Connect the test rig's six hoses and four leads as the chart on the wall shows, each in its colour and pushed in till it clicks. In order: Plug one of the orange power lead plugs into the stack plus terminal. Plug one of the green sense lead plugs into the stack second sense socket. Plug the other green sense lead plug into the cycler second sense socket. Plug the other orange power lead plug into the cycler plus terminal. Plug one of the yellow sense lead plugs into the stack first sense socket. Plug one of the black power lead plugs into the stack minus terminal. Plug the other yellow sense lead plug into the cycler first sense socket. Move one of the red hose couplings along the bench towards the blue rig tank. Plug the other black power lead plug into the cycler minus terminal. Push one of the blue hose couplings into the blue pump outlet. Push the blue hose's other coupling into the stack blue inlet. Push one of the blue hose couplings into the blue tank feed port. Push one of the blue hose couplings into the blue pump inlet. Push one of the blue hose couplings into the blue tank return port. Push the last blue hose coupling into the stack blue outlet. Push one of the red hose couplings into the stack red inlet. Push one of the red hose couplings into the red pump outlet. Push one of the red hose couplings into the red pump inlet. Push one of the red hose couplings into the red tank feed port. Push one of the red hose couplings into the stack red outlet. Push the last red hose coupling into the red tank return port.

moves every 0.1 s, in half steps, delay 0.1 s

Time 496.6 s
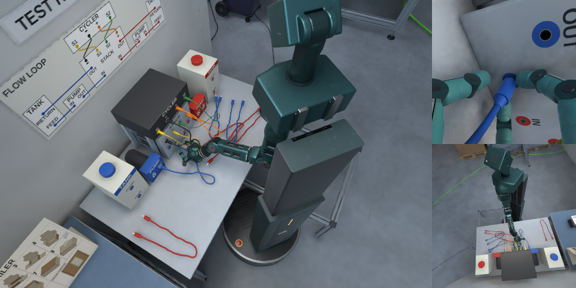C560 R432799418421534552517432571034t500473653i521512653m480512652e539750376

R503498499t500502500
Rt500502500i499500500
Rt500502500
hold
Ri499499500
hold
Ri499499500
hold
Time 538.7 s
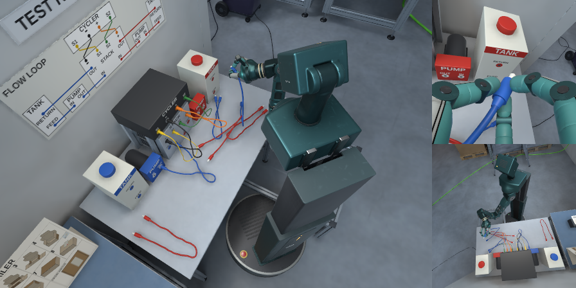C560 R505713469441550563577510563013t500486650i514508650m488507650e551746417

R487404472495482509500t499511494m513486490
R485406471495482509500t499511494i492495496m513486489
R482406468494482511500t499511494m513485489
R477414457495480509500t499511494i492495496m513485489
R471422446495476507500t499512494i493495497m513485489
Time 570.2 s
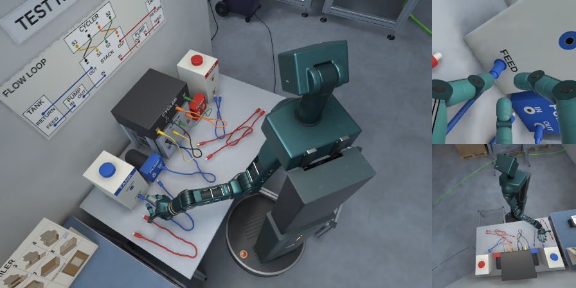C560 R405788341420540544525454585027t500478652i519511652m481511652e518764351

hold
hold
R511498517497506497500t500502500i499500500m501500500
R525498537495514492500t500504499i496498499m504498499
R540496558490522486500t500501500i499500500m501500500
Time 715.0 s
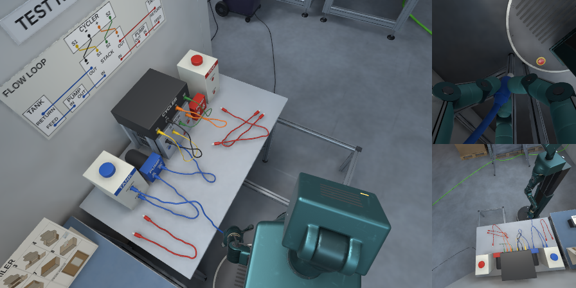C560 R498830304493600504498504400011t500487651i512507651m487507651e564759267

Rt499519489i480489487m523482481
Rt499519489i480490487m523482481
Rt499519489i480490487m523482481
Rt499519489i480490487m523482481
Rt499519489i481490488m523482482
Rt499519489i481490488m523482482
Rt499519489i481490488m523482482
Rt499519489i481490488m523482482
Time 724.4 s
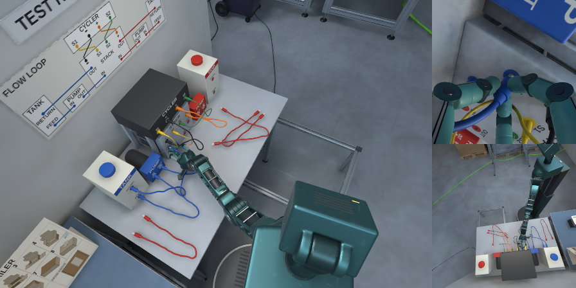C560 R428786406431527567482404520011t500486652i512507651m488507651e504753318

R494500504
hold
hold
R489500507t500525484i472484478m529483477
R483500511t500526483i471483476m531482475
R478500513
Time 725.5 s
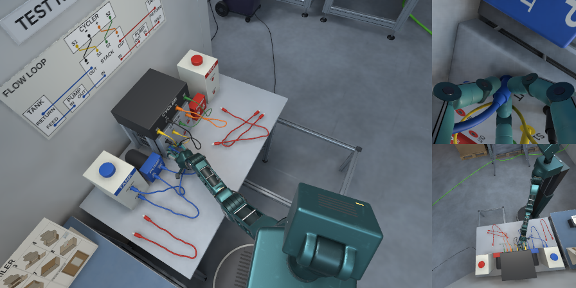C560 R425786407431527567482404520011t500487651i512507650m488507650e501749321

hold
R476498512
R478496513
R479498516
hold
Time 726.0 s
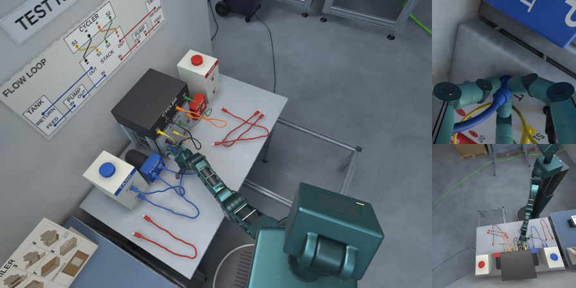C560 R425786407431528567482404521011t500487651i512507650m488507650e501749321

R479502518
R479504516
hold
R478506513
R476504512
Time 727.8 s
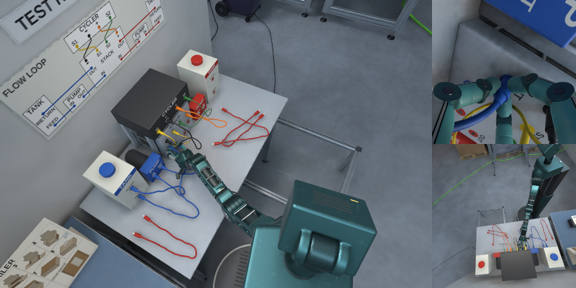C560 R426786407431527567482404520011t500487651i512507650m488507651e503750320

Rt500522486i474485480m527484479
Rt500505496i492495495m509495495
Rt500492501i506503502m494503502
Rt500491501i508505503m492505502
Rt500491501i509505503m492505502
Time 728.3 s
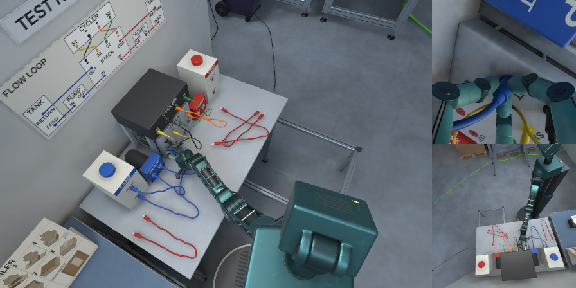C560 R426786407431527567482404520014t500484652i513507650m487507651e502750320

Rt500494501i505503502m493504502
Rm496502501
R503502499t500498500
R512498485
R524494469i502501500m500500499
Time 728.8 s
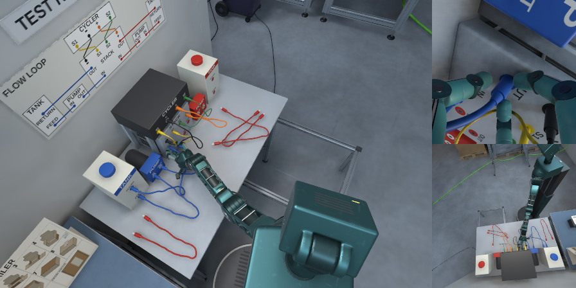C560 R426786407431527567482404520031t500476653i519511653m478513653e502750320

R530490454t500500501i500500499
R529490445t500501500m501499499
R521492437m501499500
R514496435m502499500
R507498434
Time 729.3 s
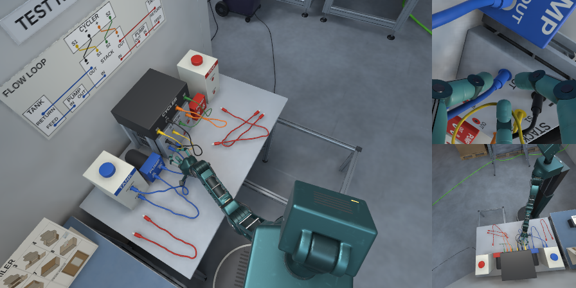C560 R431784396431527567481404520030t500477653i519511652m479512652e509759309

R505498434
R506498432
R509496431
R511492431
R512486434
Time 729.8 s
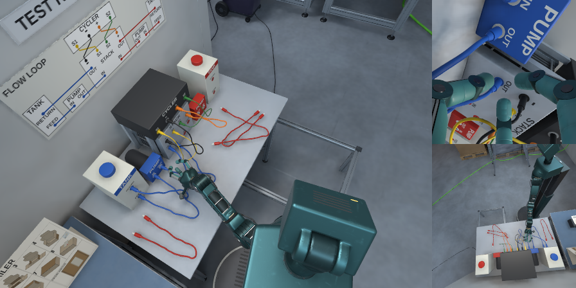C560 R433783379431527567482404520028t500478652i519511652m480511652e514766298

R512478440
R512476445t500501500
R511478453
R509482463
R505488481
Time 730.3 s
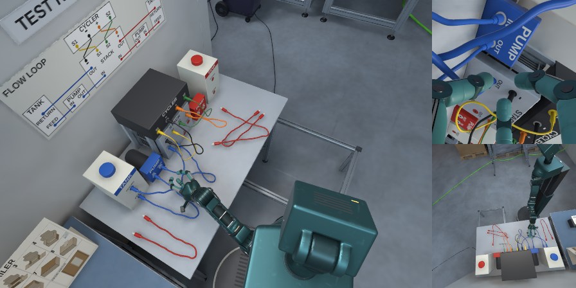C560 R436778364431528567481404520029t500477652i519511652m480511652e520769289

R502498494
hold
hold
hold
R517482494498504506500
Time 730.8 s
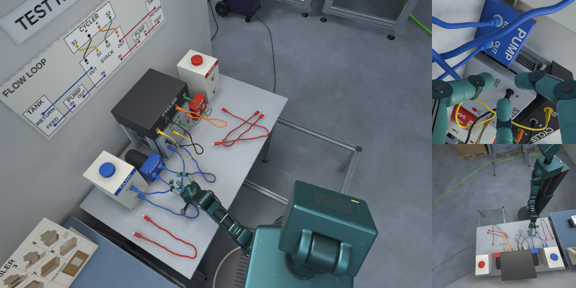C560 R437777361431527567481404520028t500478652i519511652m480511652e521770287

R536464490493510512500t500503500i499499500m502499500
R556452487480520520500t500504500i497498500m504498500
R571452488469528525500t500501500i499499500m501499500
R569466492461532526500t500507497i491495496m509495496
R563484498454534526500t500501500i499499500m501499500
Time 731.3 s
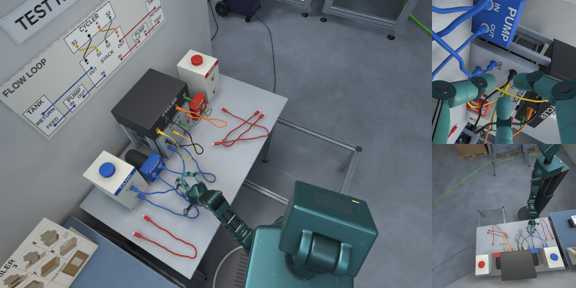C560 R448768359436528572497406534023t500481652i518510652m483510652e525771285

R554500505450534524500t500504498i496497498m505497498
R545512510449532524500t500509496i490494495m511494494
R543518512448532525500t500500501i500500501m501500500
R545518512448530525500t500502500i496498499m504498499
R545514512450530524500t500493503i507504504m492505504
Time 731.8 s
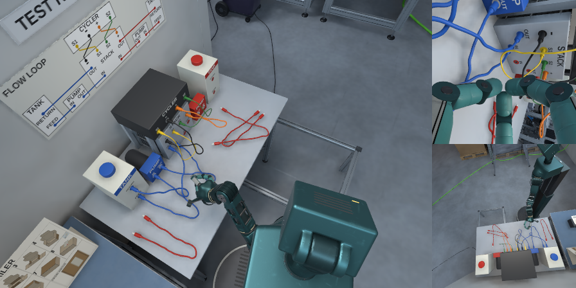C560 R462769360450548572532433567004t500489649i509505648m492504648e527770288

R546512515450530524500m493504503
R546510515449530524500
R548506516446530525500
R548502516447528523500
R549500516447528523500
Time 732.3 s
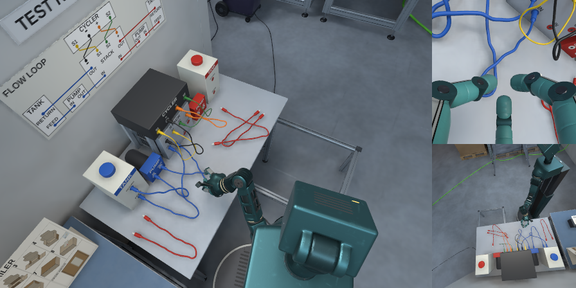C560 R475772363455569557562478575019t500482652i515509652m484509652e529769295

R554496516447526523500
R556492515445526522500
R562488512445524522500
R567484510445524522500
R574480506445522522500
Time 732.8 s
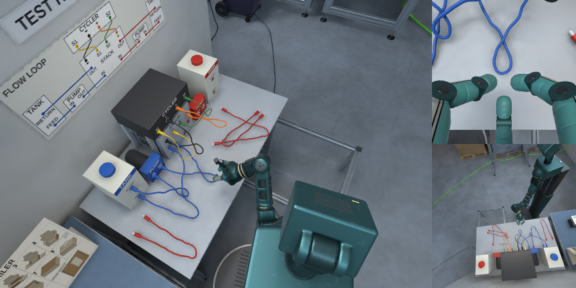C560 R489771366450581530578527557020t500482652i516509652m484509652e535767305

R580478502445520522500
R584476499445518522500
R582474496447518523500
R568476495459514519500
R548484497472508513500
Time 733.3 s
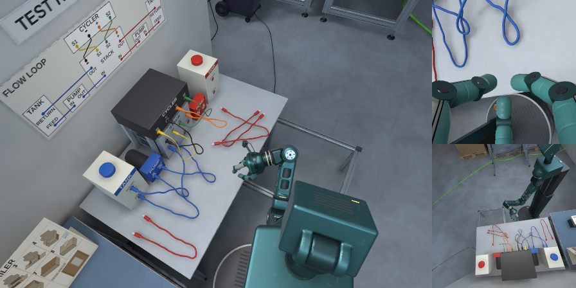C560 R509765366436576500575563519020t500482652i516509652m484509652e546763312

R524492498485504505500
hold
hold
hold
R500500500
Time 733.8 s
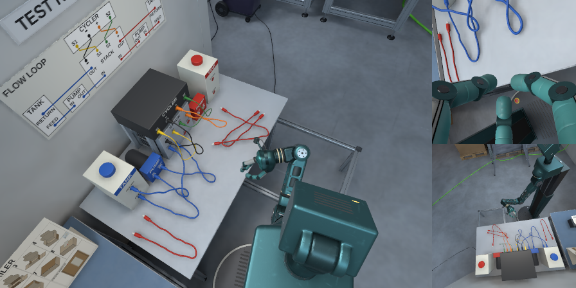C560 R516762365431572493572569507020t500482652i516509652m484509652e550761314

B503500500
B512500501
B525500501
B538500502
B549500502
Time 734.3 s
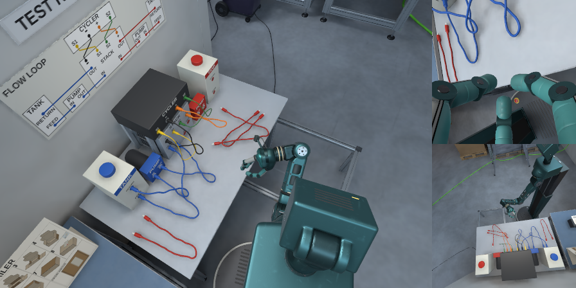C560 R516762368431572493572569508020t500482652i516509652m484509652e551761319

B557500503
B563500503
B565500503
B564500503
B560500503
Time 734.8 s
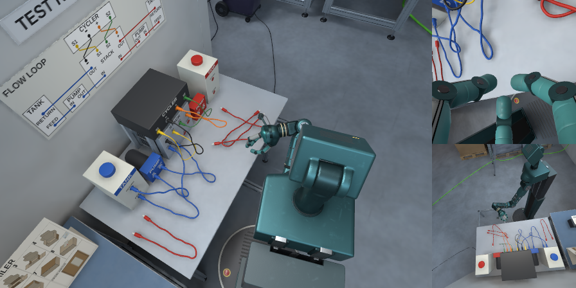C560 R524762398431572492572569508020t500482652i516509652m484509652e558761348

B554500503
B544500502
B532500501
B518500501
hold
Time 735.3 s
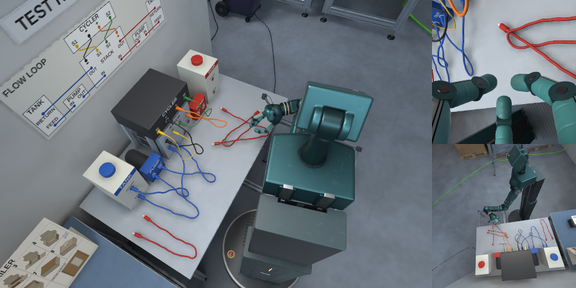C560 R529763424431572491572569509020t500482652i516509652m484509652e564761373

hold
hold
hold
hold
hold
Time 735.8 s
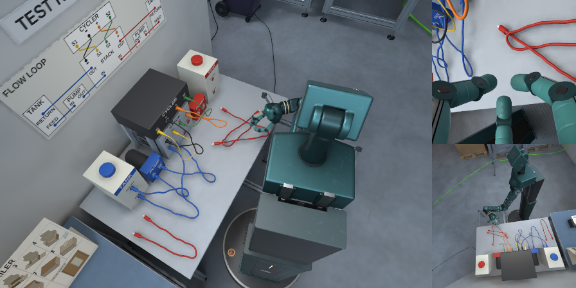C560 R529762424431572492572569509020t500482652i516509652m484509652e564761374

hold
hold
R501502498
R500514500e500514500
R499530502e500532500
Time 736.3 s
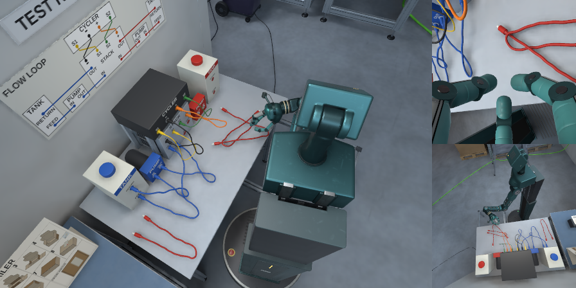C560 R529762425431572492572569509020t500482652i516509652m484509652e564761374

R499546502e500544500
R500554500e499546497
R501552498e500546496
R500546500e501544498
R500540500e500542500
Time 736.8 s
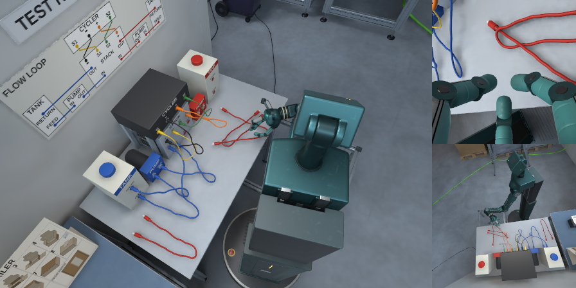C560 R529774425431572491572569509020t500482652i516509652m484509652e564772374

R500534500e501540503
R500522500e502534505
hold
hold
hold
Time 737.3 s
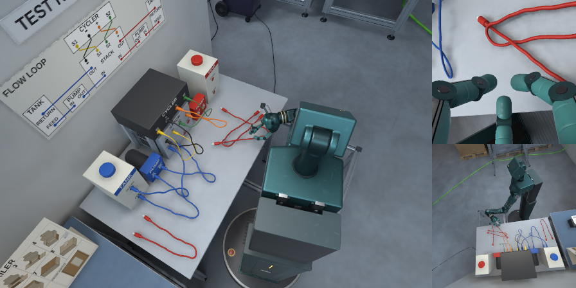C560 R529781425431572492572569509020t500482652i516509652m484509652e565781374

hold
hold
R488522508
R479542516
R471556521
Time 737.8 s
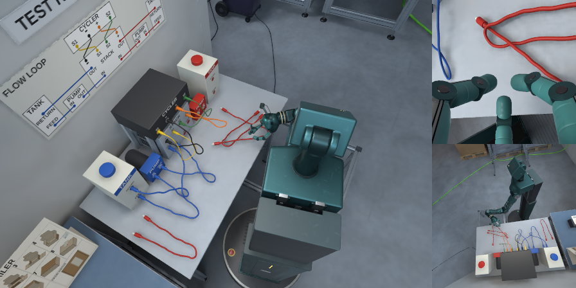C560 R528784426431572491572569509020t500482652i516509652m484509652e564781374

R468560522
R472560519
R479556516
R488548508
R497540503
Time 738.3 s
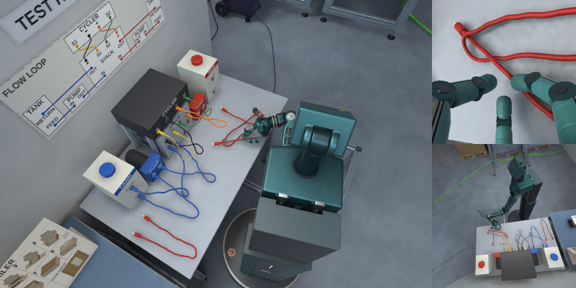C560 R521799431431572491572569509020t500482652i516509652m484509652e561781374

R500524500
Rt500502500i498499500m502499500
R502504501t500504500i497498500m503498500
R504504501t500504500
R504504500t500504501i497498501m503498501
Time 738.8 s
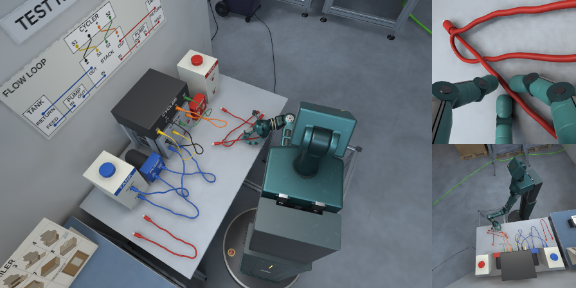C560 R521803431431572492572569509014t500485652i513507652m487508652e560782373

R504504500t500504500i497498501m503499501
Rt500505500i497498501m503498501
R502506501t500506500i496498500m504498500
Rt500505500i495497500m505497500
R500506500t500505500i499499499m501499499
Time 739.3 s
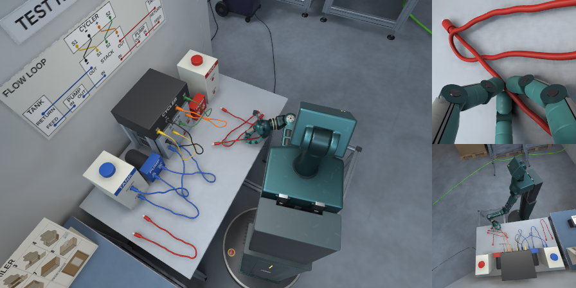C560 R522803431431572492571569509005t500491653i510506653m490506653e561782373

Rt500507499
Rt500507499
Rt500504498i495497498m504497498
Rt500507495i490494495m510494495
Rt500512493i485491492m515491492
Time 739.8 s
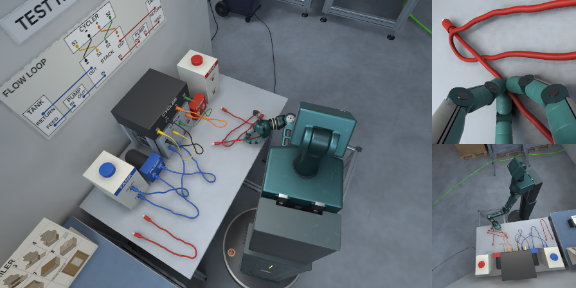C560 R522803431431572492571569509004t500494654i510506653m489506653e561782373

Rt500513492i484491490m516491491
Ri484491491
hold
R500502500
R508488501
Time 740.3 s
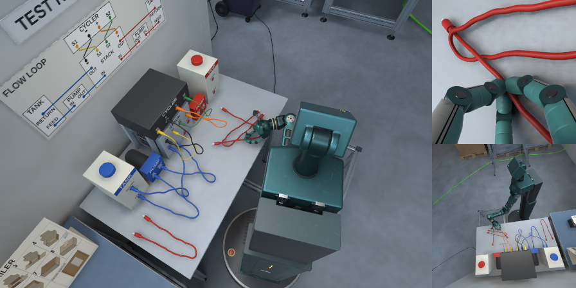C560 R522804431431572492571569509001t500495653i509505653m491505652e561782373

R516472502498502499500
R526456503500506500500
R533450504500508500500t500511494
R535446504500510500500
R530444507500514500500
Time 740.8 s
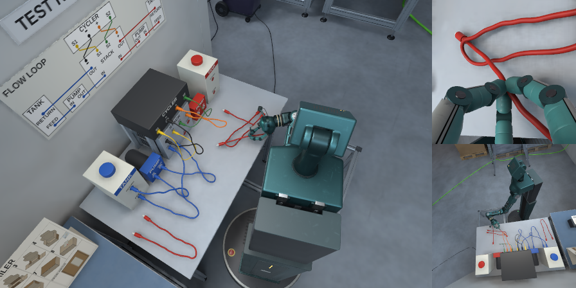C560 R528794432431572494572569506001t500495652i509505653m491505653e563781374

R522440508499518502500
R515438512499520502500
R504434517500522500500
R497434520500524500500
R490434520500526500500
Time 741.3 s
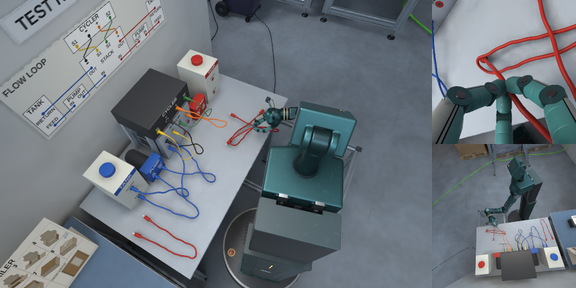C560 R532778435431572507572569493000t500495652i509505653m491505653e566780375

R488436521500526500500
R489444517500522500500
R491456514502516501500
R495476509501510503500
R499492504
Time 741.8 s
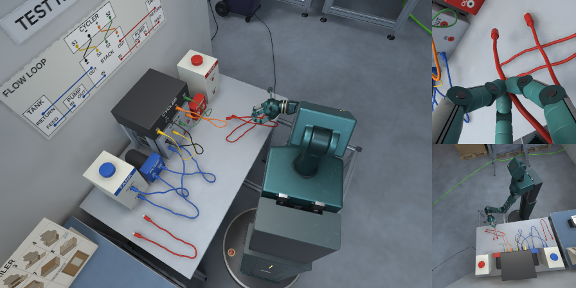C560 R529764440434572520569569479000t500495652i509505653m491505653e566778378

hold
hold
hold
hold
hold
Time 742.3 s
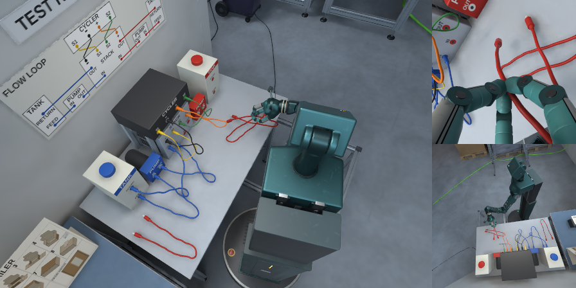C560 R529764440433572520568570479000t500495652i509505653m491505653e566778378

hold
hold
hold
hold
hold
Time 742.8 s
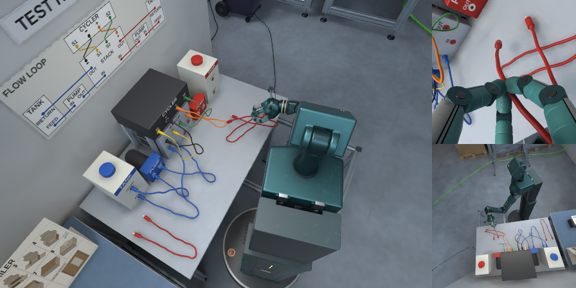C560 R529764440433572520568570479000t500495652i509505653m491505653e566778378

hold
hold
hold
hold
hold
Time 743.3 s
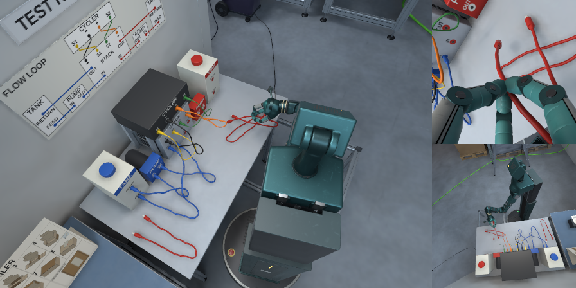C560 R529764440433572520568570479000t500495652i509505653m491505653e566778378

hold
hold
hold
hold
hold
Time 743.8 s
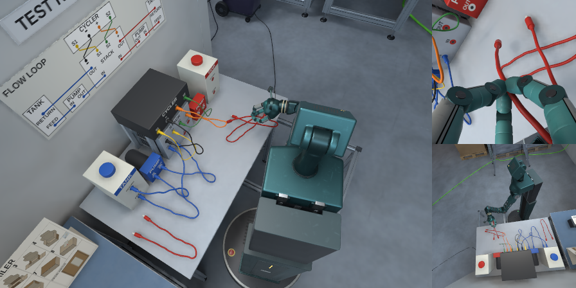C560 R529764440433572520569570479000t500495652i509505653m491505653e566778378

hold
hold
hold
hold
hold
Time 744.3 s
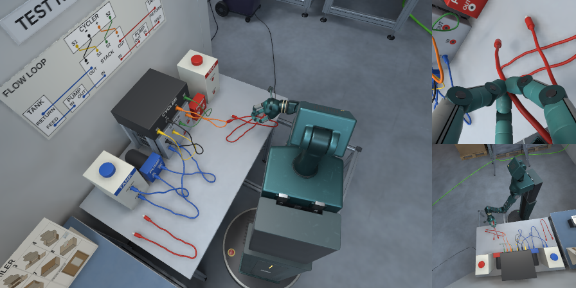C560 R529764440433572520569570479000t500495652i509505653m491505653e566778378

hold
hold
hold
hold
hold
R491514507
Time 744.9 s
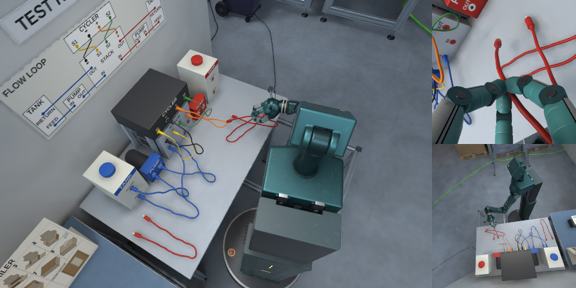C560 R529764440433572520569570479000t500495652i509505653m491505653e566778378

R480532514501502498500
R474542518501504498500
R472546517
R477550517500504500500
R482552515
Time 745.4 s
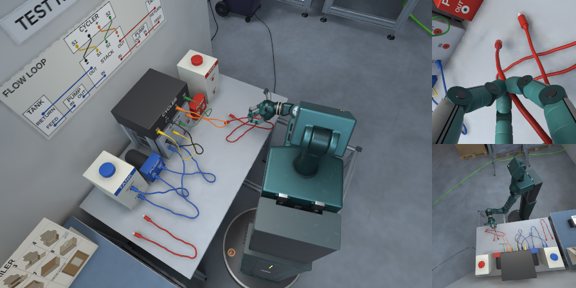C560 R525772444434572521569569478000t500495652i509505653m491505653e562780375

R493554508
R502556501500502500500
R511556493
R519554490
R521552489
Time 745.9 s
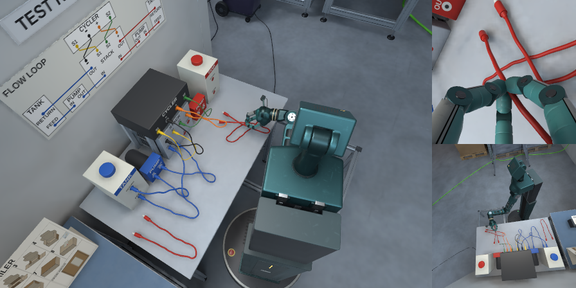C560 R523786445435572523568569476000t500495652i509505653m491505653e560784369

R521554489
R519548490
R514544490
R511538493
R508530496
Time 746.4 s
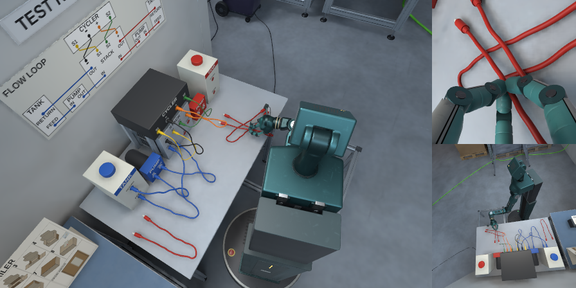C560 R528799443435572523568569476000t500495652i509505653m491505653e561786364

R501514498t500505496i490494493m510494493
R496502500t500494499i500500497m500500497
Rt500486500i507504499m493504499
R497498501t500485501i508504500m493504500
Ri507504501m493504501
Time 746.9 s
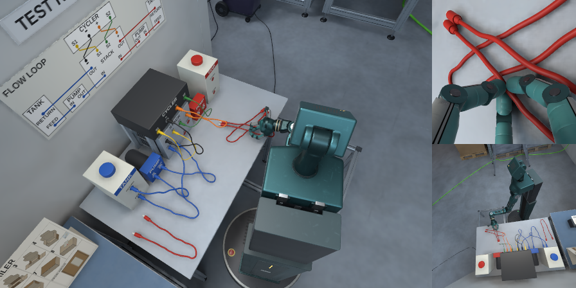C560 R529803442435572523568569476008t500490651i511507652m488507651e561786363

Rt500497501i503502501m497502501
hold
R500496500
R500478500
R500460500
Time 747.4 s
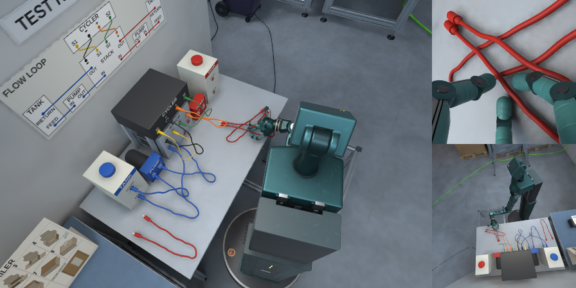C560 R528803442435572523568569476023t500480653i517510653m483510652e560786363

R500452500
R500458500
R500474500
hold
hold
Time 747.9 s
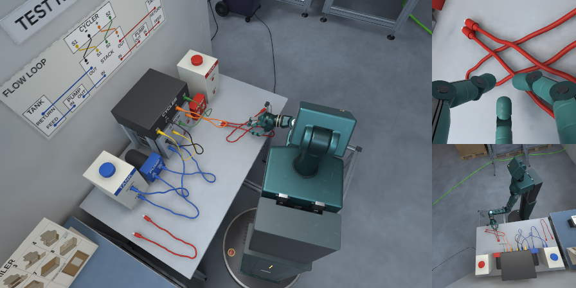C560 R528793442435572523568569476023t500481653i517510653m483510652e561785365

hold
R475494510494496487500t500497500i503501500m497501500
R446490518488494474500
R417486527482492461500t500497500
R401484531481494454500
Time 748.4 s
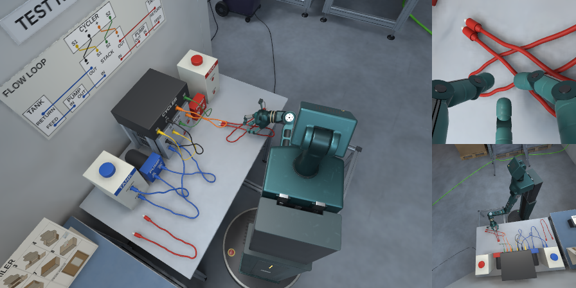C560 R521792444444581516577559475028t500478653i519511653m481511652e559783370

R393480535486498452500
R398480533491502456500
R419484523495504466500
R443490515498504478500
R472494507500502489500
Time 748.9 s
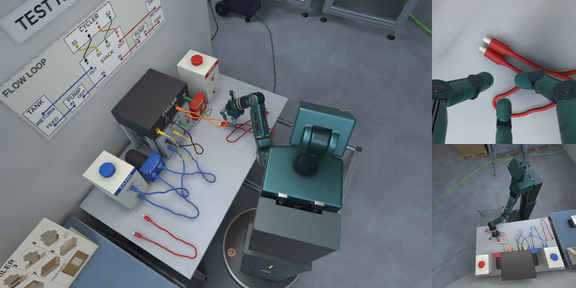C560 R498788452477597506593524471029t500477653i520511653m480511652e541772388

R490498503
hold
hold
R509514499504498512500t500503500i497498500m502499500
R518530498510498525500t500506500i495497500m504497500
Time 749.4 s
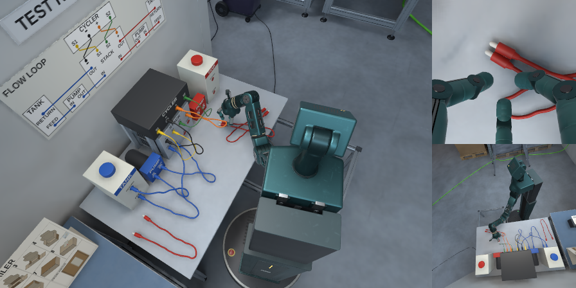C560 R495788452479598507593522470029t500477653i520511653m480511652e538770389

R525542496513496535500
R525548495511496538500t500506500i495497500m505497500
R518546496509498529500t500501499i498499499m501499499
R511540500504498517500t500507497i491495495m509495496
R502534501t500501500i499499500m502499500
